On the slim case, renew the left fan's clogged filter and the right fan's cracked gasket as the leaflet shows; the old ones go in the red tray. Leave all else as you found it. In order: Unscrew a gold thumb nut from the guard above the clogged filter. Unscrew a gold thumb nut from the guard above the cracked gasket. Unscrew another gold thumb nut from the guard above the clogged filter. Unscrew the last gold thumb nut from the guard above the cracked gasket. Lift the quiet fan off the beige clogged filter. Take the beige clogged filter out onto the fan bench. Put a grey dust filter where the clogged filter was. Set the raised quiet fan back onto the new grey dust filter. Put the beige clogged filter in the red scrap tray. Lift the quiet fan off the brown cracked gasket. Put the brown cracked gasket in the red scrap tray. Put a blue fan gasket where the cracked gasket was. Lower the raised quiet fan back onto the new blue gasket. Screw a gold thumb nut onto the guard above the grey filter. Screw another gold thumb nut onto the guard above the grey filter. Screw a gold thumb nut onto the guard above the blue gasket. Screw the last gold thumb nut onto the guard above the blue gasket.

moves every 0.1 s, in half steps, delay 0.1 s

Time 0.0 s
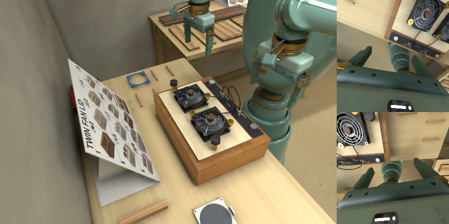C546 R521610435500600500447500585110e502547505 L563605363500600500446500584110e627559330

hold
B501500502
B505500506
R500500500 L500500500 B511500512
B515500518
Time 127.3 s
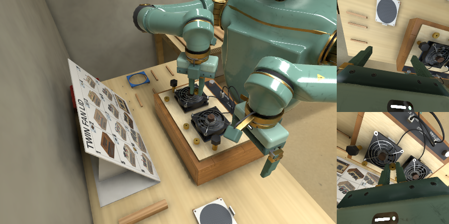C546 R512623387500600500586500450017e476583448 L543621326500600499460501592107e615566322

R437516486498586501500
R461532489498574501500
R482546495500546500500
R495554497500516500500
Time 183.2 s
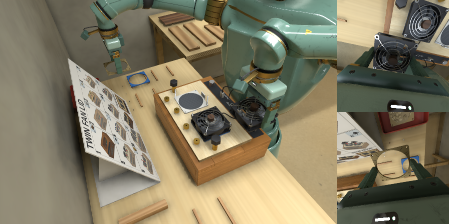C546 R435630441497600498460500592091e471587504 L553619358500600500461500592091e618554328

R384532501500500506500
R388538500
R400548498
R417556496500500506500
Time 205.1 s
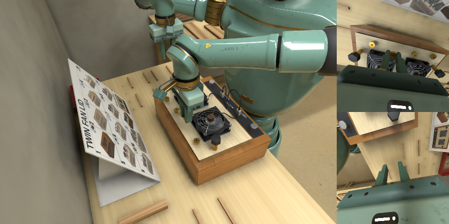C546 R494620439500600500408500460029e471586504 L507625365500600500449500586016e576560345

L521482524500408500500e511480504
L528498529502406499500e513484499
L521512521500420500500e507492499
L511522512500436500500
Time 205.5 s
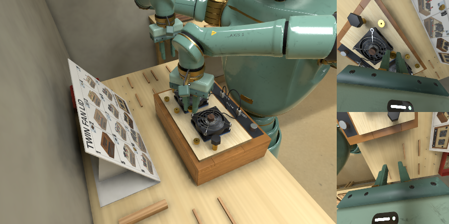C546 R494620439500600500408500460029e471586504 L512625370500600499407500536016e579557346

L504516505500462500500
hold
hold
hold
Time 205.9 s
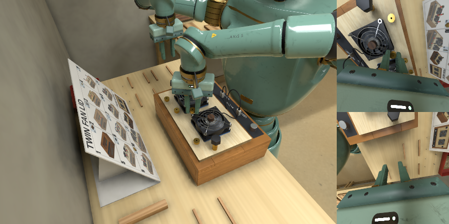C546 R494620439500600500408500460029e471586504 L512627371500600499402500519016e579556347

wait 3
L501500502
L500502503
L500506503
L500508500
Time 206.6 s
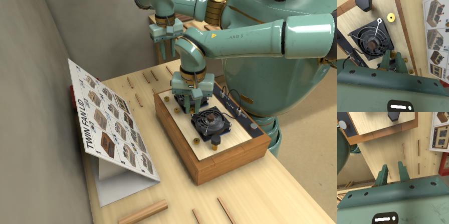C546 R494620439500600500408500460029e471586504 L512627371500600499402500520016e578556347

L502510499
L500514500
hold
hold
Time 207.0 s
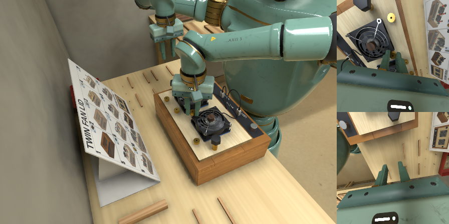C546 R494620439500600500408500460029e471586504 L512629371500600499402501520016e578557346

hold
L500502503503546500500
L500502503503594500500
L500502503500612500500
L498502501500612500500
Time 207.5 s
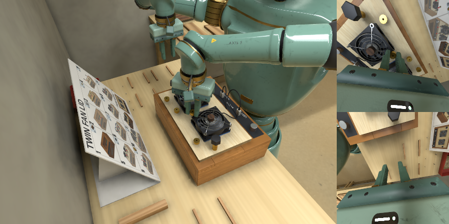C546 R494620439500600500408500460029e471586504 L512629371500600499420501560016e578563342

L498502501502610499500
L498502501502612499500
L500502503500612500500
L500502503500612500500
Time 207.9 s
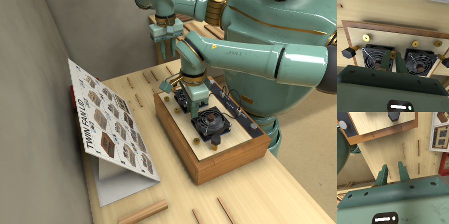C546 R494620439500600500408500460029e471586504 L512629371500600499492501600016e577573338

L498502504500614500500
L498502504500612500500
L500502503502612499500
L501502504502614499500
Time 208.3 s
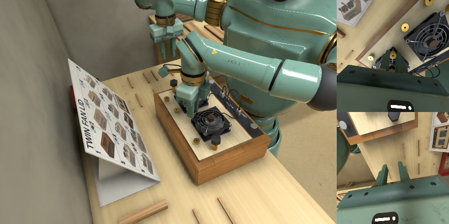C546 R494620439500600500408500460029e471586504 L512629371500600499569501572016e575582336

L500502506500612500500
L500502506500612500500
L500502506502612499500
L498502504502612499500e490552506
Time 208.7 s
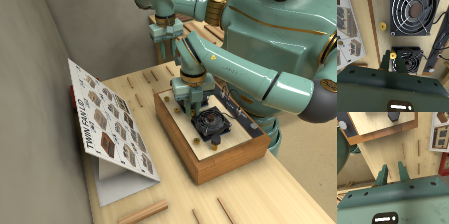C546 R494620439500600500408500460029e471586504 L512629371500600499600500496016e573590336

L500502503503612500500
L500502503503612500500e495528504
L500502503501612502500e498512501
L500502503500612500500e500504500
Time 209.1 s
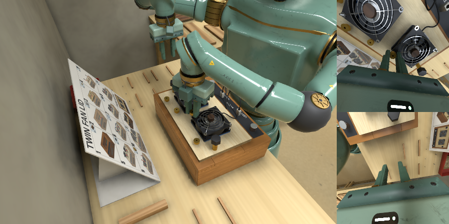C546 R494620439500600500408500460029e471586504 L512629371500600500563500423016e572596337

L500502503500612500500e500504500
L500502503500612500500e500502500
L501502502500612500500e500502500
L501502502500612500500e502502499
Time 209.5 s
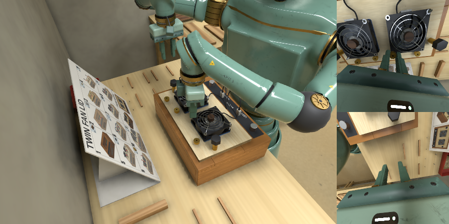C546 R494620439500600500408500460029e471586504 L512629371500600500484500401016e572597337

L501502502500612500500e500506500
L501502502500604500500
L501502502500566500500
L501502502500524500500
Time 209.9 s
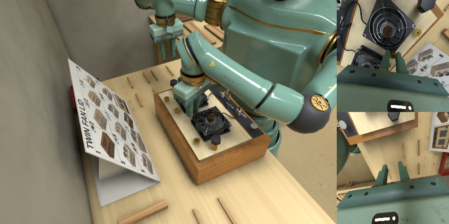C546 R494620439500600500408500460029e471586504 L512629371500600500420500441016e572599338

hold
hold
L501502502500500500514
L501502502500500500511
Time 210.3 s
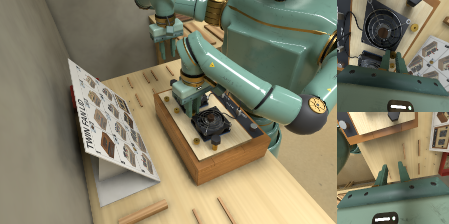C546 R494620439500600500408500460029e471586504 L512629371500600500417500444028e572599338

hold
hold
L500498500500476500500
L500498500500430500500
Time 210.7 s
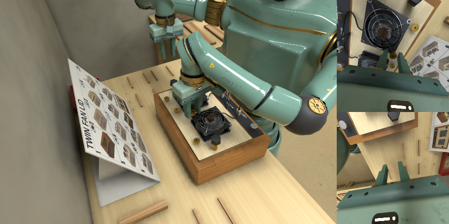C546 R494620439500600500408500460029e471586504 L512630371500600500421500438027e572599338

L501496502500400500500
L501496502500392500500
L501498502500388500500
L500498500501390502500
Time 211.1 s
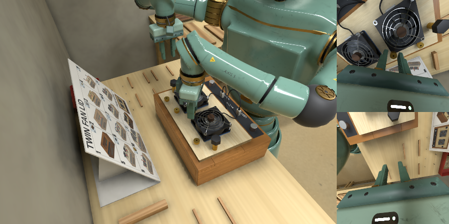C546 R494620439500600500408500460029e471586504 L512629371500600500490500400027e574589336

L502498499501390502500
L502498499500390500500
L500498500500392500500
L501498502500390500500
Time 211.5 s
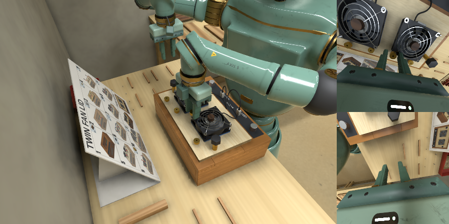C546 R494620439500600500408500460029e471586504 L512629371500600500568500426027e575579337

L501498502500390500500
L501498502500390500500
L501498502500390500500
L501498502500390500500
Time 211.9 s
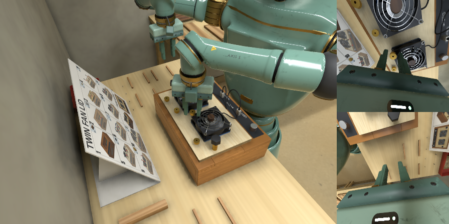C546 R494620439500600500408500460029e471586504 L512629371500600500600500502027e577570339

L501498502500390500500
L500498500500390500500
L500498500500390500500
L502498499498390501500
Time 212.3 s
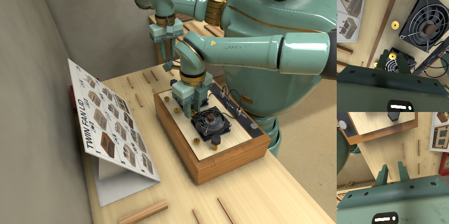C546 R494620439500600500408500460029e471586504 L512629371500600500565500576027e577561343

L503498500498390501500e503470519
L501498502501390502500e501488507
L500498500501390502500e502500499
L502498499500390500500e498500501
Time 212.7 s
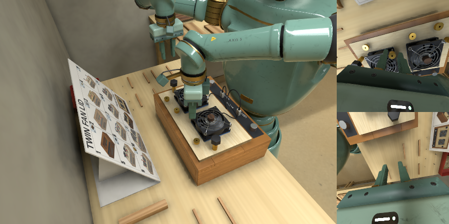C546 R494620439500600500408500460029e471586504 L512629371500600499486500599027e578558346

L500498500500390500500e500498503
L500498500500390500500e500504497
L503500500500390500500e502500499
L503500500501390502500e500498500
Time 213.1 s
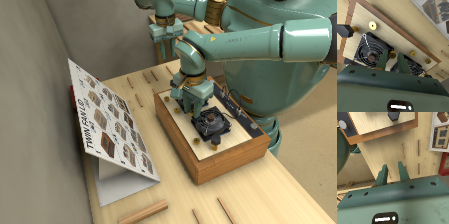C546 R494620439500600500408500460029e471586504 L512629371500600499417501555027e578557346

L501500502501414502500e500502497
L501498502500462500500
hold
L500500500500500500500
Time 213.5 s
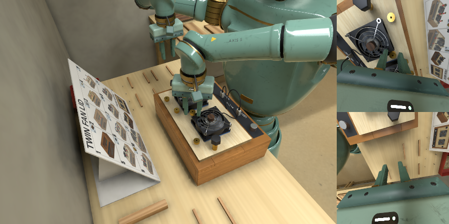C546 R494620439500600500408500460029e471586504 L512629371500600500402500519027e578557346

hold
L503500500500500500472
L501498502
L500498500
hold
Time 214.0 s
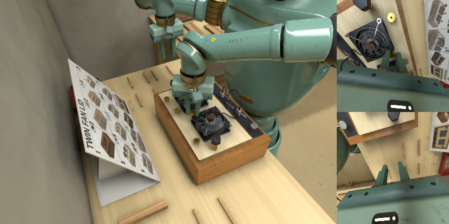C546 R494620439500600500408500460029e471586504 L512629371500600500402500519016e578557346

L500498500500526500500
L501498502500570500500
L500498500500600500500
L500498500500610500500
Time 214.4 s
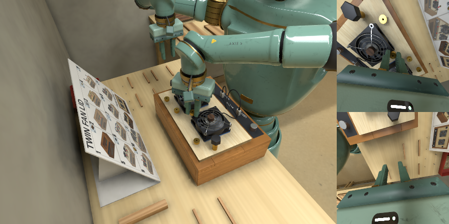C546 R494620439500600500408500460029e471586504 L512629371500600500420500560016e578562342

L500498500500612500500
L499498498500610500500
L500498500500610500500
L500496500500610500500
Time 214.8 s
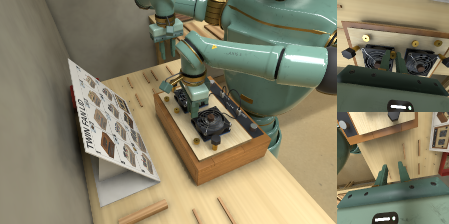C546 R494620439500600500408500460029e471586504 L512629371500600499492501600016e577572338

L498496501500612500500
L498496501500610500500
L498496501500610500500
L498496501500610500500
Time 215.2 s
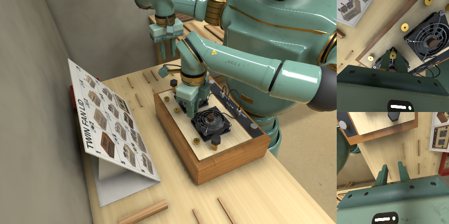C546 R494620439500600500408500460029e471586504 L512629371500600499569500572016e575581336

L498496501500612500500
L498496501500610500500e490548501
L498496501500612500500
L498496501500612500500
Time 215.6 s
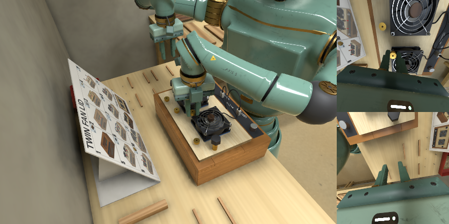C546 R494620439500600500408500460029e471586504 L512629371500600499600500495016e573591336

L498496501501610502500
L498498501501610502500e494528505
L498498501500612500500e495510504
L500498500500612500500e500502500
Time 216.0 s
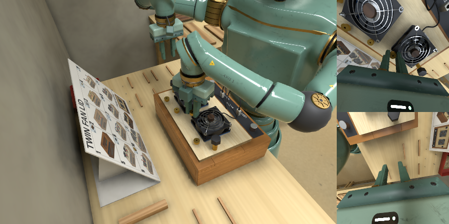C546 R494620439500600500408500460029e471586504 L512629371500600500562500422016e572596337

L500498500500610500500e502500499
L501498502500610500500e500498500
L501498502500610500500e500498500
L501498502500610500500e500500500
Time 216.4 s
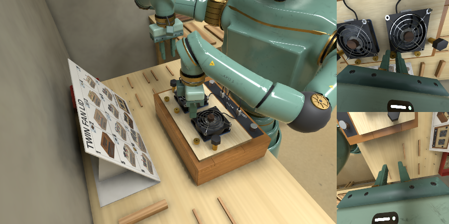C546 R494620439500600500408500460029e471586504 L512629371500600500484500401016e572597337

L501498502500612500500e500502500
L500498500500610500500e498502501
L500498500500584500500
L500498500500540500500
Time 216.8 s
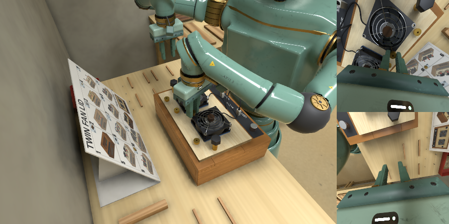C546 R494620439500600500408500460029e471586504 L512629371500600500420500441016e572598338

hold
hold
L500498500500500500514
L500498500500500500511
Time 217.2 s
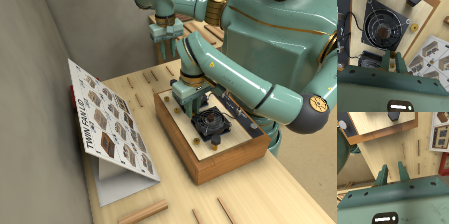C546 R494620439500600500408500460029e471586504 L512629371500600500417500445025e572598338

hold
hold
L501498502500492500500
L501498502500452500500
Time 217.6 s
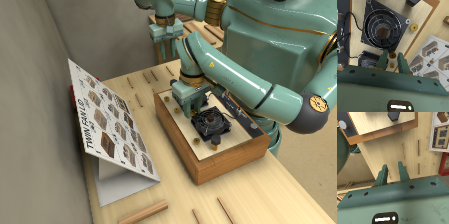C546 R494620439500600500408500460029e471586504 L512629371500600500418500443027e572598338

L503498500500410500500
L502498499500394500500
L500498500500390500500
L501498502500390500500
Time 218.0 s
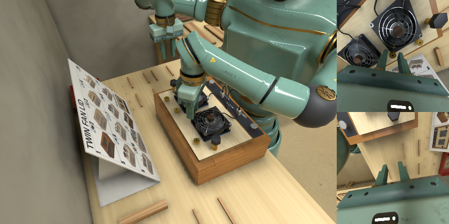C546 R494620439500600500408500460029e471586504 L512629371500600500479500402027e574589336

L501498502501390502500
L501498502501392502500
L501498502500390500500
L501498502500388500500
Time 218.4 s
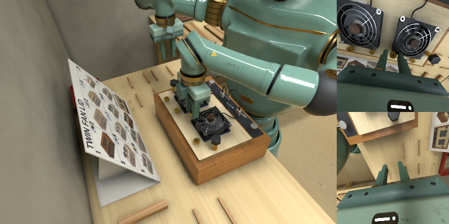C546 R494620439500600500408500460029e471586504 L512629371500600500559500420027e576579337

L501498502500390500500
L503498500500390500500
L503498500500390500500
L503498500500390500500
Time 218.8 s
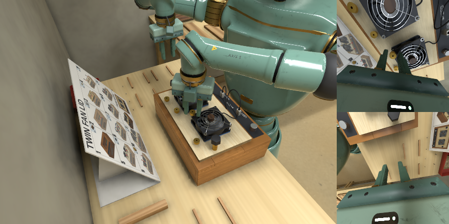C546 R494620439500600500408500460029e471586504 L512629371500600500600500491027e577570339

L501498502500390500500
L501500502500390500500
L500500500500388500500e502454527
L500500500500390500500
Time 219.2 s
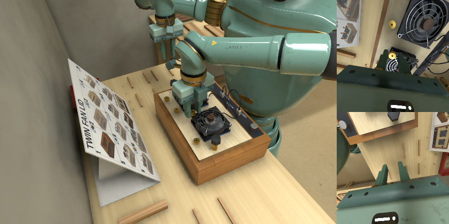C546 R494620439500600500408500460029e471586504 L512629371500600500573500569027e578561343

L500498500500390500500e503472519
L502498499500390500500e503494503
L503500500500390500500e502500499
L501500502500390500500e500500500
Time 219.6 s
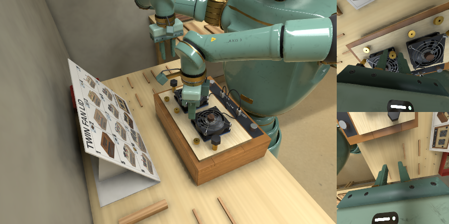C546 R494620439500600500408500460029e471586504 L512629371500600500497500600027e578557346

L501498502500388500500e500500500
L501498502500390500500e500500500
L502498499500390500500e502500499
L501500502498390501500e502500499
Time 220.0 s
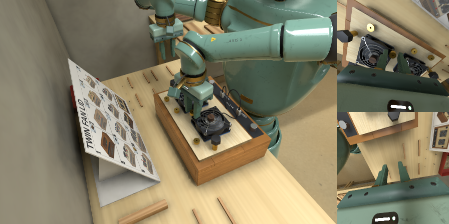C546 R494620439500600500408500460029e471586504 L512629371501600500423501564027e578557346

L501500502498396501500e502500499
L501498502501436502500
L500498500501478502500
hold
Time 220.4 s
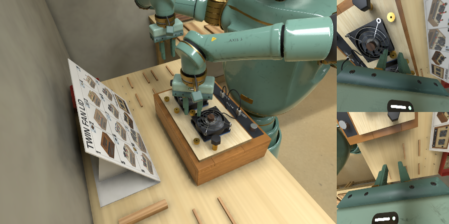C546 R494620439500600500408500460029e471586504 L512629371500600500402500519027e578557346

hold
L501500502500500500472
hold
hold
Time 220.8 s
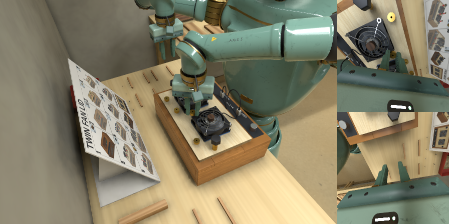C546 R494620439500600500408500460029e471586504 L512629371500600500402500519016e578557346

hold
L501500502500508500500
L501500502500548500500
L501500502499590498500
L501500502499608498500
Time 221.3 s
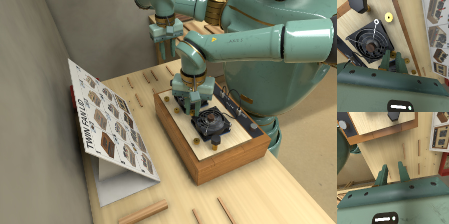C546 R494620439500600500408500460029e471586504 L512629371500600500410500543016e578561343

L500500503500610500500
L498500501502610499500
L498498501502612499500
L498498501500612500500
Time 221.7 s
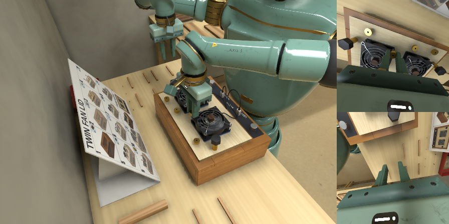C546 R494620439500600500408500460029e471586504 L512629371500600499471501596016e577570339

L497498503500612500500
L497498503500612500500
L498498504501610502500
L498498504501612502500
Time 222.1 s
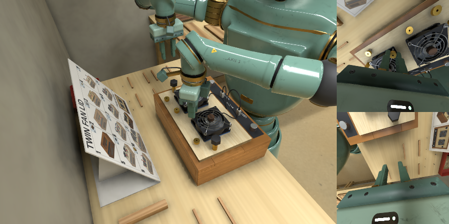C546 R494620439500600500408500460029e471586504 L512629371500600499553501585016e576579337

L498498504501612502500
L498498504503612500500e487552501
L498498504502612499500
L500498506501612502500
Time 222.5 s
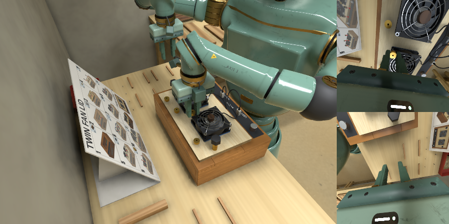C546 R494620439500600500408500460029e471586504 L512629371500600499599500517016e574589336

L500498506501612502500
L501498504501612502500
L501500504501612502500e495522504
L500500503502614499500e497508503
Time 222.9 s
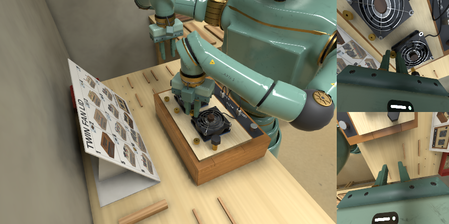C546 R494620439500600500408500461029e471586504 L512629371500600500578500438016e572596337

L501500502502614499500e500502500
L501500502500612500500e502502499
L501498502500610500500e502500499
L503498500500612500500e500500500
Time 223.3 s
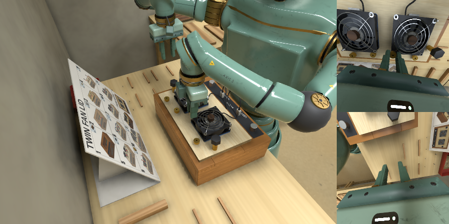C546 R494620439500600500408500460029e471586504 L512629371500600500505500400016e572596337

L503500500500612500500e502498499
L503500500500610500500
L503500500500602500500
L503500500500564500500
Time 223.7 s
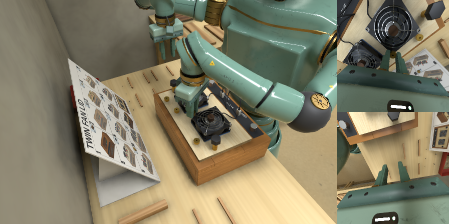C546 R494620439500600500408500461029e471586504 L512629371500600500429500430016e572599338

hold
hold
L502500499500500500500
hold
hold
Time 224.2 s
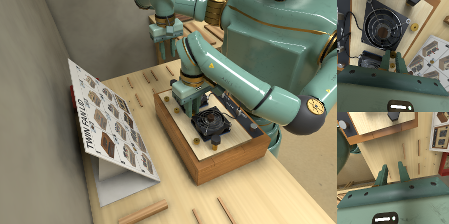C546 R494620439500600500408500460029e471586504 L512629371500600500417500445016e572600338

L502500499500498500515
L502500499500498500511
L503498500500500500500
L501498502
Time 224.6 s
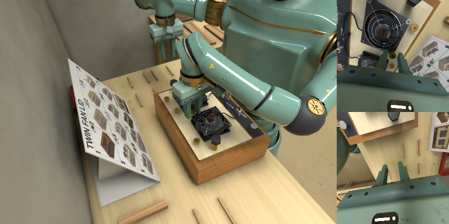C546 R494620439500600500408500460029e471586504 L512629371500600500417500444027e572600338

L500498500500492500500
L500500500500452500500
L501500502500412500500
L501498502500394500500
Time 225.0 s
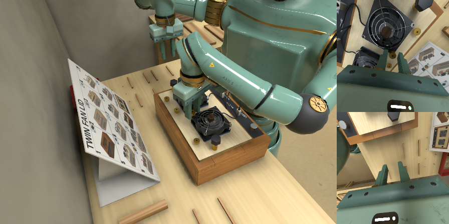C546 R494620439500600500408500460029e471586504 L512630371500600500441500420027e572596337

L501496502500388500500
L501498502500390500500
L503498500500390500500
L503498500501390502500
